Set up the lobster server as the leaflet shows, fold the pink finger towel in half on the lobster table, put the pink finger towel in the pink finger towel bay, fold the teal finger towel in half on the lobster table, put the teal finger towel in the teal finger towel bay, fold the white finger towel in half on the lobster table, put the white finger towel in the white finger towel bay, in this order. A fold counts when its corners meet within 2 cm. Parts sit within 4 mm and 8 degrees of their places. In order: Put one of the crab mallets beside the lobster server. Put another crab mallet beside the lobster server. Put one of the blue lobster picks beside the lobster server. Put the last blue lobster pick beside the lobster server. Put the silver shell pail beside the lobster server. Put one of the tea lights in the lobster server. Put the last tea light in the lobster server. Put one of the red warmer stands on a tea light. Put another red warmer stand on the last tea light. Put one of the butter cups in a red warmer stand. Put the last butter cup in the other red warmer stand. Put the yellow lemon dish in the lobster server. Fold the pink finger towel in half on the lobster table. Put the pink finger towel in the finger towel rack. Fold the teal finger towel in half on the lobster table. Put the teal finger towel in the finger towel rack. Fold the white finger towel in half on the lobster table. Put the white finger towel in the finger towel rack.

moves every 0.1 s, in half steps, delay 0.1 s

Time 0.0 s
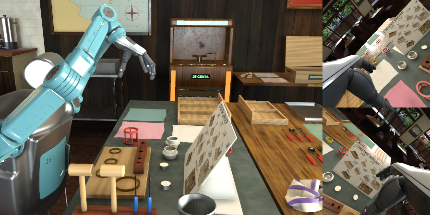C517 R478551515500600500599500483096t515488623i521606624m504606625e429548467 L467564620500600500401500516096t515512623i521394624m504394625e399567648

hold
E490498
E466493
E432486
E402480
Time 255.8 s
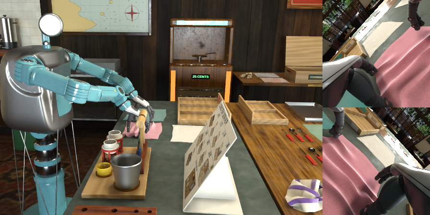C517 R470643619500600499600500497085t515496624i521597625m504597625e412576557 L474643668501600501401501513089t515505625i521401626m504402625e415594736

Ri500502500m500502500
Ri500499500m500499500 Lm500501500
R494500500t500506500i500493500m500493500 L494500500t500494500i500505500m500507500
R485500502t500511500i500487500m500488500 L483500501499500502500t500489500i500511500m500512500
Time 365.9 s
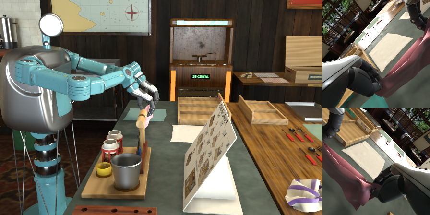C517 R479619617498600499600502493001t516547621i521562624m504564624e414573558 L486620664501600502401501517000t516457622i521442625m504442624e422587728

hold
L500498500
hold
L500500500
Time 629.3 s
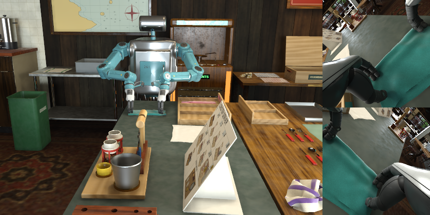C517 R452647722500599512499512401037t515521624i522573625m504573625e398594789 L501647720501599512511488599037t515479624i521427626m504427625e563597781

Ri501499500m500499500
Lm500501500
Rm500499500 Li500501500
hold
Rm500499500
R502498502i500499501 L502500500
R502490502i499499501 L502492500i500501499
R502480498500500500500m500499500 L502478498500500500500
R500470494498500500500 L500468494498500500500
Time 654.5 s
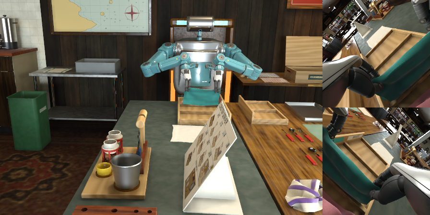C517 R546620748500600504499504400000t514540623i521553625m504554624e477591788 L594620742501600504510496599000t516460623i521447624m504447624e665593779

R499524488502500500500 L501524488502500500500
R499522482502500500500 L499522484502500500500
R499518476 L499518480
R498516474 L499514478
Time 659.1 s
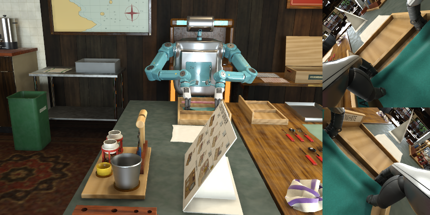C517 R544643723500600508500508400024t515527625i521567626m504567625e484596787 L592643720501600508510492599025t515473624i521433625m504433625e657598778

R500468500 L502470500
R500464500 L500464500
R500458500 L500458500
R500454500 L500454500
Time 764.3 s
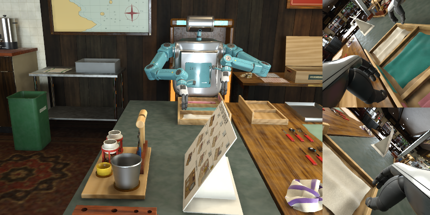C517 R536632687500599484499484401035t515522624i521573625m504572625e485592772 L605620739500600504511496599036t515479624i521428625m504428625e678586775

R480500497502494500500
R470500496504492500500
R462500494506488500500
R447498491506486500500
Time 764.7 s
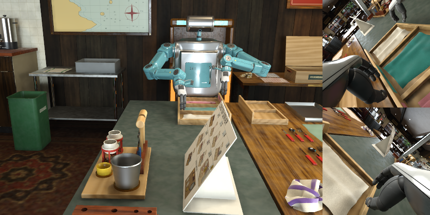C517 R532632687501599487505487401035t515522624i521573625m504572625e481591773 L605620739500600504511496599036t515479624i521428625m504428625e678586775

R437500491508484500500e464478508
R433502492508482502500
R435502490508480502500
R437504487508480502500
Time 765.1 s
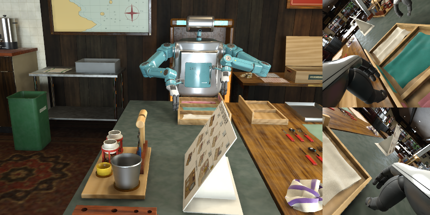C517 R518632685501600492517492402035t515522624i521573625m504572625e474587775 L605620739500600504511496599036t515479624i521428625m504428625e678586775

R437510485510482501500
R437514485510482501500
R441516485508480504500
R447518485506482504500
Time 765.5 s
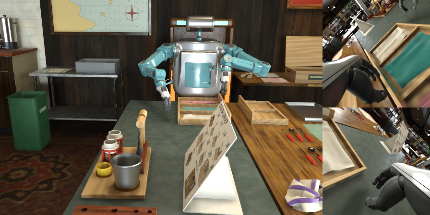C517 R505634683501600499531499405035t515522624i521573625m504572625e475585773 L605620739500600504511496599036t515479624i521428625m504428625e678586775

R453516487506486504500
R461514490504488502500
R468510492504490502500
R474508493504492502500
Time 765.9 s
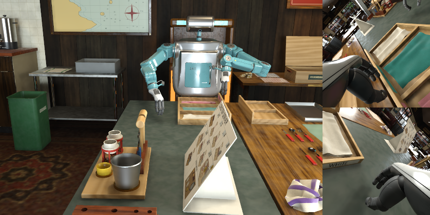C517 R495637680500600503540503409035t515522624i521573625m504572625e480583770 L605620739500600504511496599036t515479624i521428625m504428625e678586775

R484504495502494502500
hold
R496502500
hold
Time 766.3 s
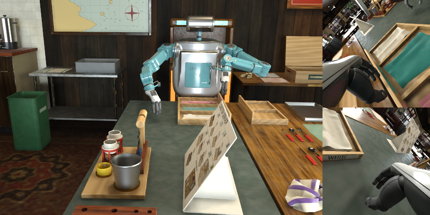C517 R492638680499600505544505410035t515522624i521573625m504572625e483581768 L605620739500600504511496599036t515479624i521428625m504428625e678586775

hold
hold
R508498502500502500500t500505500i500495500m500495500
R518496505500506500500t500510500i500490500m500489500
R529492508498508500500t500511500i500489500m500488500
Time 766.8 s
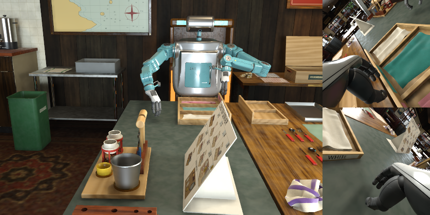C517 R493638680499600505543505410030t515524624i521570625m504570625e481582769 L605620739500600504511496599036t515479624i521428625m504428625e678586775

R537488512496510500500t500505500i500495500m500499500
R547484513496514498500t500503499i500498499m500499499
R555482515498518498500t500499500i500498500m500497500
R559482515498518498500t500502500i500496500e486496507
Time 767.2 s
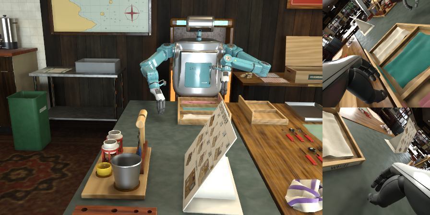C517 R502635682499600503534503406015t515532624i521562625m504563625e476584773 L605620739500600504511496599036t515479624i521428625m504428625e678586775

R559484517496518498500t500502501i500497501
R561486515496516498500t500503500i500498500m500498500
R563492513498516498500t500503499i500498499m500498499
R563496511500514498500t501509497i499493498m500496499
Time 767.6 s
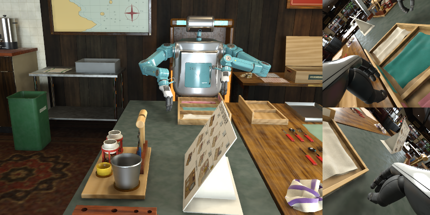C517 R515632685500600500522500402009t515534624i521559625m504559625e476584773 L605620739500600504511496599036t515479624i521428625m504428625e678586775

R563500511500512500500t500501500i500499500m500499500
R563502511500512500500t500504499i500497499m500499499
R563502511498512500500t500508498i500495498m500498499
R563502511498512500500t499497501i500503501m500502501
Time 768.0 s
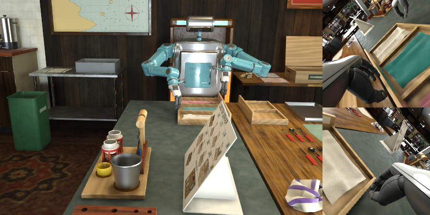C517 R528632687500600500512500401001t516539623i521554624m504556624e482586770 L605620739500600504511496599036t515479624i521428625m504428625e678586775

R563502511500512500500
R563504511500512500500
R561506511498510500500e541502488
R551516509500508500500e536504492
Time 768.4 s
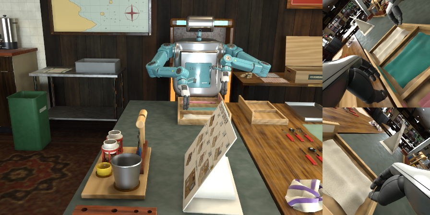C517 R542633690500600499503499400007t515536624i521558625m504558625e491587767 L605620739501600504511496599036t515479624i521428625m504428625e678586775

R538524506500506500500e530510496
R524532503e522514501
R514530501
R506524502
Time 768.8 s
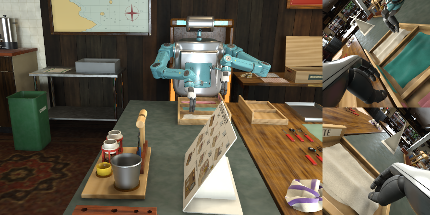C517 R549638691500600499500499400007t515535624i521558625m504558625e496590767 L605620739500600504511496599036t515479624i521428625m504428625e678586775

R504516502
R502508502
hold
R500502500
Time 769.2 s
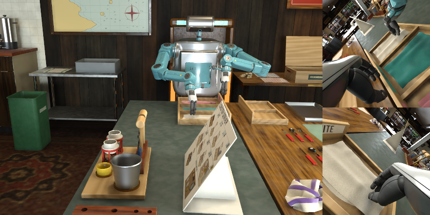C517 R550641691500600499500499400007t515535624i521558625m504558625e497591767 L605620739500600504511496599036t515479624i521428625m504428625e678586775

hold
R500500500
R500502500
R498506500
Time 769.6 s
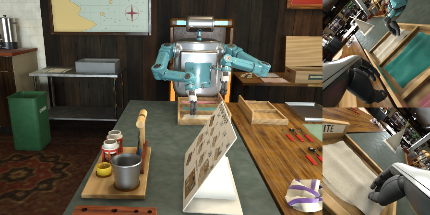C517 R550641691500600499500499400007t515535624i521558625m504558625e497591767 L605620739500600504511496599036t515479624i521428625m504428625e678586775

R498510500
R498510500
R498510502
R498510502
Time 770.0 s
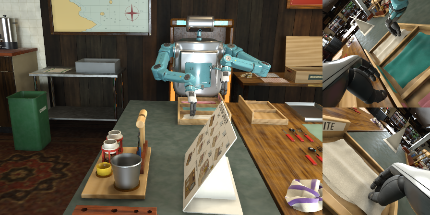C517 R550643691500600499500499400007t515535624i521558625m504558625e497592768 L605620739500600504511496599036t515479624i521428625m504428625e678586775

R498510502
R498508502
R498506500
hold
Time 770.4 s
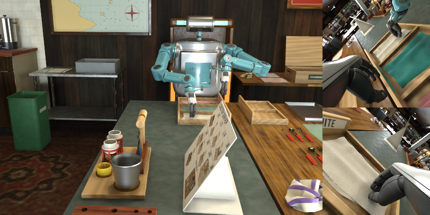C517 R549645691500600498500498400007t515535624i521558625m504558625e496593768 L605620739500600504511496599036t515479624i521428625m504428625e678586775

hold
hold
R500498502 L498502492498500500500t500506500i500495500m500495500
R500494502t501500501 L495502482496500500500t500510500i500490500m500490500
R500488500 L492502472492500500500
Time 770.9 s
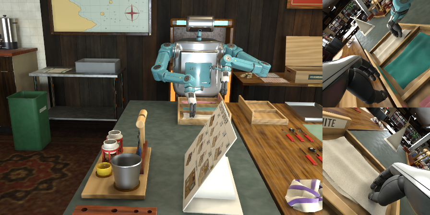C517 R549645692500600499500499400008t515535624i521558625m504558625e496593768 L604620738500600503510497599046t515483624i521423625m504423625e678587775

R500484498 L488504463490500501500
R500482498 L485506453490500501500
R500478498498500500500 L485506445488500501500
R498478494496502498500t500500499 L485504441486500501500e483500487
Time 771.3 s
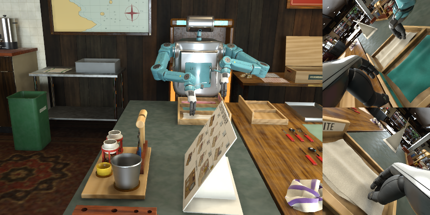C517 R549641691500600498500498400007t515535625i521558625m504558625e496591768 L602621728500600495510505599056t515488624i521418625m504418625e675588772

R493482490494502498500 L483506441486500503500e483500487
R491488486492500500500 L483506441486500503500
R489490485488500501500 L483506441486500503500
R489492483488500501500 L483504441484500501500
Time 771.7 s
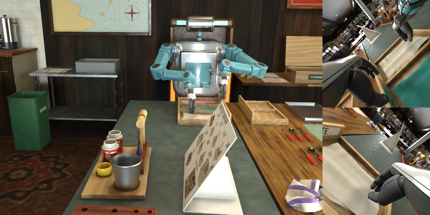C517 R547638688500600492499492400007t516535624i521558625m504558625e494591768 L598622714499599486510514598056t515488624i521418625m504418625e670589770

R489494483488500501500 L483504443484500501500
R489496483488500501500 L483504443486500503500
R489496483488500499500 L483506441486500503500
R489494483488500499500 L483506441486500503500
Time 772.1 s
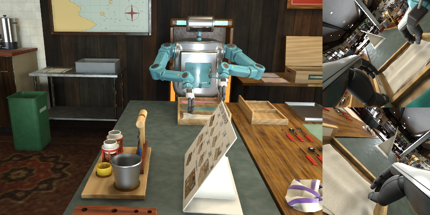C517 R545637684500599483499483401007t515535624i521558625m504558625e493591768 L594623702498597476510524596056t515488624i521418625m504418625e665590767

R489494483488500501500 L483506441486500501500e473502487
R489494483488500501500 L483506441484500501500e473500487
R489494483486500501500 L485506441486500503500
R489494483486500499500e492498502 L487512441488500503500
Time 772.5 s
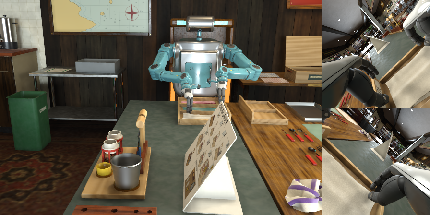C517 R543635680500597474499474403007t515535624i521558625m504558625e491592769 L590625689497594467510534594056t515488624i521418625m504418625e659591765

R489496483488500499500 L489518443490500501500
R489496483490500501500 L491524450
R491496486490500501500 L494528458
R493496488492500500500 L496524466
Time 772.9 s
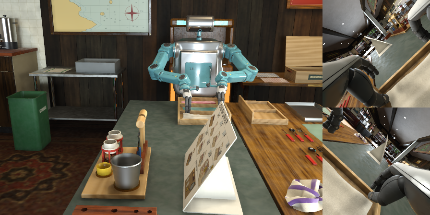C517 R541634676500594466499466406008t515535624i521558625m504558625e490592769 L589629677497593463510537592056t515488624i521418625m504418625e651592763

R493498490494500500500 L497520474
R496498492494500500500 L497514480
R498498496 L497512486
R498500498 L500506492
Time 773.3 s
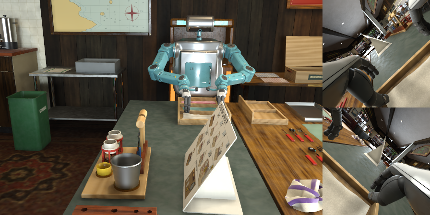C517 R540633675500593463500463407008t515535624i521558625m504558625e490592770 L588633673497593463510538592056t515488624i521418625m504418625e647593762

hold
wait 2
R500502500t500494500i500506500m500506500 L500502500
R500504500t500488500i500512500m500512500 L500504500
R502508500t500484500i500516500m500515500 L500508500
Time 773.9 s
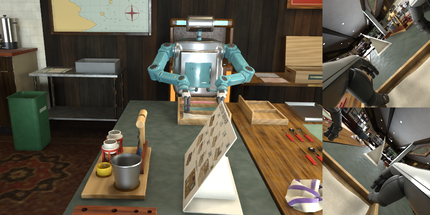C517 R539634675500593463500463407018t515530624i521564625m504564625e490593770 L588634672497593462510538592056t515488624i521418625m504418625e647593762

R502510500t500482500i500518500m500517500 L500510500
R500512500t500486500i500513500m500513500 L500514500
R498514500 L500516502
R500516500 L500516502
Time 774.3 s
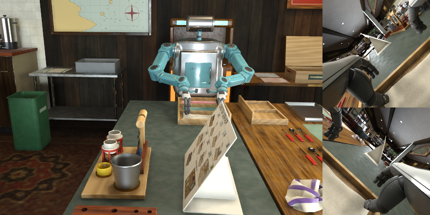C517 R539636675500593463500463407054t515512624i521581625m504581626e491594770 L588636673497593462510538592056t515488624i521418625m504418625e646594762

R502516500 L500514500
R502514500 L500514500
R500512500 L500512500
R498510500 L500510500
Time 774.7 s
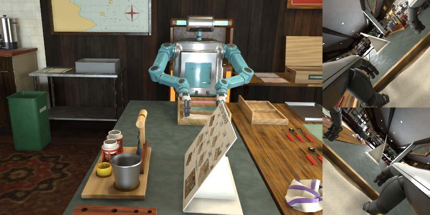C517 R540639675500593463500463407056t515511624i521582625m504582626e492595771 L588639673497593462510538592056t515488624i521418625m504418625e646596763

R500508500 L500510500
R500506500
R500504500 L500504500
hold
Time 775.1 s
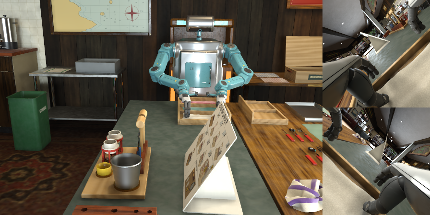C517 R540641675500593463500463407056t515511624i521582625m504582626e492596771 L588641673497593462510538592056t515488624i521418625m504418625e645596763

hold
hold
R500502498 L500502500500500502500
R502508498 L500506500
R502510496 L500510498
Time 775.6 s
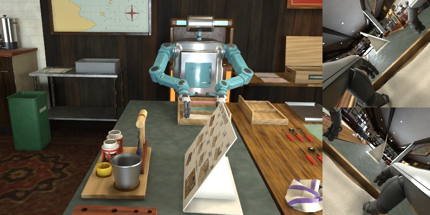C517 R540642674500593463500463407056t515511624i521582625m504582626e493596771 L588641673496593463509538592056t515488624i521418625m504418625e645597763

R502512498 L498510498
R500512498 L500510498
R500510498
R500508498 L500508498
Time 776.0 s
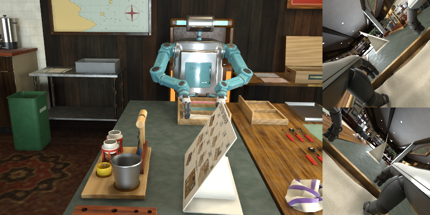C517 R540642674500593463500463407055t515512624i521582625m504582626e494596771 L588642673496593462509538592055t514487624i521418625m504418625e645597764

R500508498498500500500t500499501 Lt502502501
R498508502
R498508504 L502506502
R498510508 L502508508
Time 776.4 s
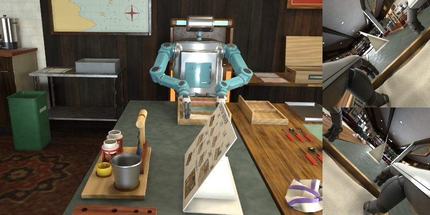C517 R540642674500593462500462407053t515513625i521582625m504582626e493597771 L588642673496593463509538592055t515487625i521418625m504418625e645597764

R501510512 L501508512t502503500
R501510516502500500500t501495500 L501510516t502505500
R499510520504500500500 L501510518502500500500t502506500
R499512520506500500500t501492500 L501512518508500500500t501508500
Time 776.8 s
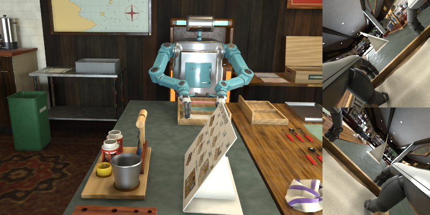C517 R540643677501593463500463407050t515516624i521582625m504582626e491597772 L588642676496593463509537592052t516484624i521418625m504418625e647598765

R501514518510500499500t500491500 L501514518512500499500
R501516516516500501500t500490500 L503514516516500497500t500510500
R499516514522500501500t500488500 L503516514520500497500t500511500
R499516512526500501500t500487500 L503516510524500497500t500511500
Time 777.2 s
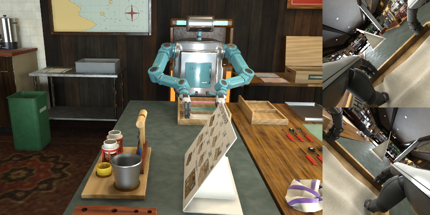C517 R540643681501596473500473404051t515516624i521582625m504582626e491596771 L588643679497596473510527596053t516485624i521418625m504418625e647597764

R499516510526500501500t500487500 L500516506526500497500t500511500
R500514506526500501500t500488500 L500514504526500497500t500511500
R500514502524500501500t500490500 L502512502524500497500
R500510500520500501500 L502510502520500499500t500507500
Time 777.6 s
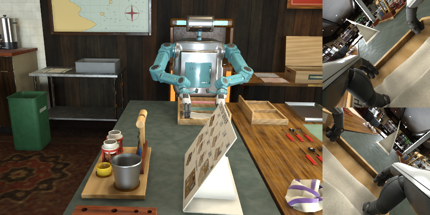C517 R540644683501600491500491400060t515507624i521582625m504582626e494592768 L588644681499600491511509599060t515493624i521418625m504418625e643593761

R500508500516500499500 L502508500516500499500t500504500
R500506500510500499500t500498500 L500506500512500497500t499501500
R500504500506500500500t501501500 L500504498506500498500t500499500
Rt501503500 L500504498502500500500t500498500
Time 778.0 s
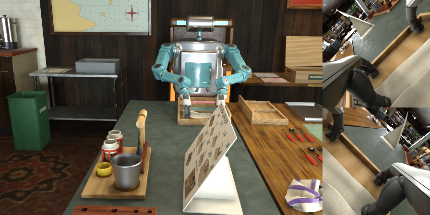C517 R540645683501600500500500400063t515504624i521582625m504582626e498590767 L588645681500600500511500599063t515495624i521418625m504418625e640591760

R500504500502500500500t500504501 Lt500496500
Rt500505501 L500504500500500500500t500495500
Rt500506500 Lt500494501
R500504498t500506500 Lt500494501
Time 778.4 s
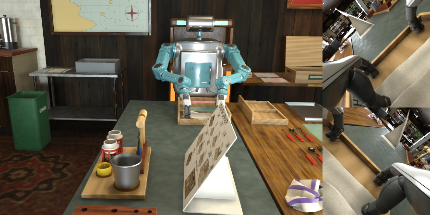C517 R540645683501600501500501400060t515507625i521582625m504582625e498590767 L588645681500600500511500599061t515493624i521418625m504418625e639591760

Rt500506500 Lt500494500
Rt500505500 Lt500494500
Rt500505500 Lt500494500
Rt500505500
Ri500497500m500497500 Li500503500m500503500
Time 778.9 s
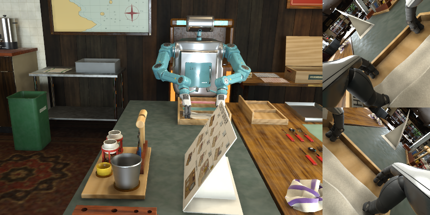C517 R540645683501600501500501400056t515511625i521582625m504582625e498590767 L588645681500600501511499599056t514489625i521418625m504418625e639591760

R498504492t500508500i500492500m500491500 L500504492500500500500t501492500i500508500m500508500
R497504486t500512500i500488500m500488500 L499504486t501489500i500512500m500512500
R497506482t500512500i500488500m500488500 L501506482t501489500i500512500m500512500
R497506482t500511500i500488500m500488500 L501506480t500489499i500511500m500512500
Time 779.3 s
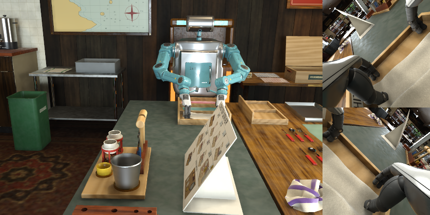C517 R540645681501600501500501400036t515519625i521570625m504570626e500589766 L588645679500600501511499599037t515481625i521429625m504429625e637590759

R497506484500500500500t500512500i500495500m500494500 L499506482t500489499i500504500m500505500
R497506484t501508500i500498500 L499506484500500500500t500490500i500504500m500505500
R497506488t501506498i500496499m500497499 L499506488t501498500m500501500
R498508492t500504499i500497500m500498500 L502506492t501493498i500507499m500505499
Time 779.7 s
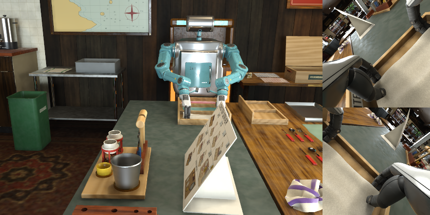C517 R540645679501600502500502400021t515527625i521564625m504563625e504588765 L588645676500600502511499599022t515473625i521436625m504436625e633589758

Rt500505499m500499500 Lt502487496i499511497m500507498
Rt501510498i500496499m500499499 L500506496t502485496i499510497m500507498
R498506498t501516496i500492497m500497499 Li500507498
Ri500492497m500497499 L500504498i500504499m500503499
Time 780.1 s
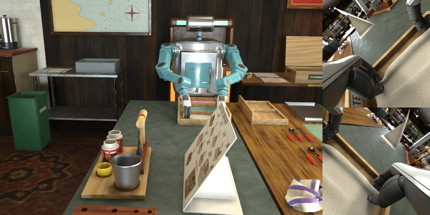C517 R540645678501600501500501400008t516536623i521559624m504559624e504588765 L588646676500600501511499599003t516462621i521445623m504443624e633589758

Rt501508498i500495499 Lt500496499
Rt501503499i499497499 Lt500499500i500503500m500502500
Rt500500501i499498500m500500501 Lt500501501i500501501m500501501
Rt500498501i500498500m500501501 Lt499502502
Rt500498501i500499500 Lt499503501
Rt500498501 Lt499503501m500501500
